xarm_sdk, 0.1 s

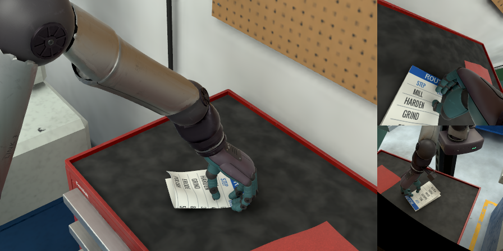R 395 -365 16, -6 15 -99, 14 -98 -16, 19, tips 16 30 123, 21 62 124, 4 67 125, -12 64 122, -28 66 109. Camera -317 -375 720, 79 9 -60, 12 -99 1
arm.set_servo_cartesian([395.1, -364.7, 16.4, -170.8, 2.1, 8.8])
arm.set_gripper_position(171)
arm.move_thumb(15.6, 30.5, 123.2)
arm.move_index(20.7, 62.4, 124.2)
arm.move_middle(4.1, 67.2, 124.8)
arm.move_ring(-12.4, 64.4, 121.8)
arm.move_little(-27.9, 66.3, 109.3)

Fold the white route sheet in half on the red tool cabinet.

arm.set_servo_cartesian([394.6, -360.0, 11.8, -178.5, 2.0, 8.5])
arm.set_gripper_position(249)
arm.move_thumb(14.6, 25.1, 124.4)
arm.move_index(20.7, 68.4, 125.1)
arm.move_middle(4.0, 68.1, 125.0)
arm.move_ring(-12.4, 68.4, 121.8)
arm.move_little(-27.8, 70.5, 109.3)
